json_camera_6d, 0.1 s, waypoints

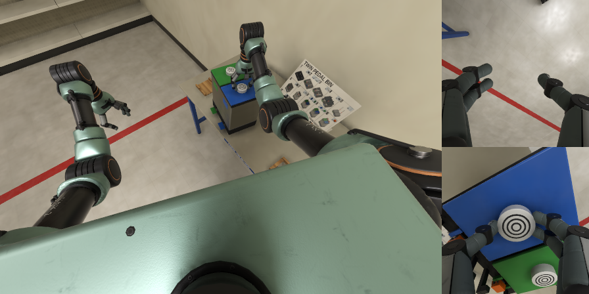R 108 -303 738, 0 42 91, -100 1 -1, 42, tips 0 -30 145, 12 30 146, -12 29 146. L -452 -122 662, 0 41 91, -32 86 -39, 64, tips 0 41 145, 12 -40 147, -12 -40 147. Base. Camera 862, 0 -42 -91
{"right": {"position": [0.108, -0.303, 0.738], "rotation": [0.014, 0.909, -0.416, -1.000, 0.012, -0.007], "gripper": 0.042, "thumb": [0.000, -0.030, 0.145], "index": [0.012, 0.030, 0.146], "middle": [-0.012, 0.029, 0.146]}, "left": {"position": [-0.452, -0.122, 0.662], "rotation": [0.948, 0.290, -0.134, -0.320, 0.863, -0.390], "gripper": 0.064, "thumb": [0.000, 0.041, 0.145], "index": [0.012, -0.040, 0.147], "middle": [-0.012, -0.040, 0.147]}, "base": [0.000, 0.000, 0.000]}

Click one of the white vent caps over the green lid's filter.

{"right": {"position": [0.108, -0.300, 0.739], "rotation": [0.014, 0.908, -0.418, -1.000, 0.013, -0.004], "gripper": 0.028, "thumb": [0.000, -0.008, 0.138], "index": [0.012, 0.013, 0.141], "middle": [-0.012, 0.013, 0.141]}, "left": {"position": [-0.452, -0.122, 0.662], "rotation": [0.948, 0.290, -0.135, -0.319, 0.863, -0.390], "gripper": 0.064, "thumb": [0.000, 0.042, 0.145], "index": [0.012, -0.040, 0.147], "middle": [-0.012, -0.040, 0.146]}, "base": [0.000, 0.000, 0.000]}
